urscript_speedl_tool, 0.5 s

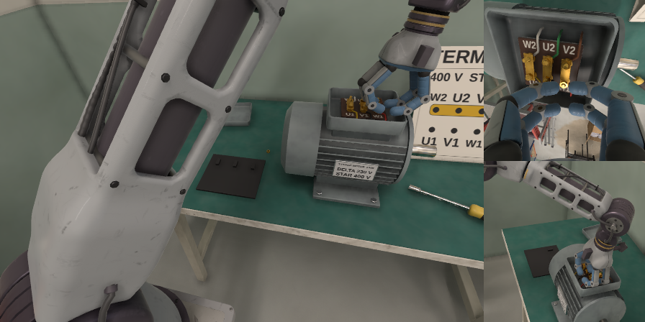R 270 303 457, -20 97 -11, 97 18 -13, 12, tips 19 -14 130, 18 14 130, -18 14 131, -18 -14 131. Base. Camera 535, -5 68 73, 100 7 0

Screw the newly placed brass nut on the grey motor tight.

speedl(in_tool([0.012, 0.029, -0.008, -0.76, -0.06, -1.64]), a=5)
rq_move(229)
set_thumb([0.000, 0.000, 0.000])
set_index([0.000, 0.000, 0.000])
set_middle([0.000, 0.000, 0.000])
set_ring([0.000, 0.000, 0.000])
set_base([0.000, 0.000, 0.000])
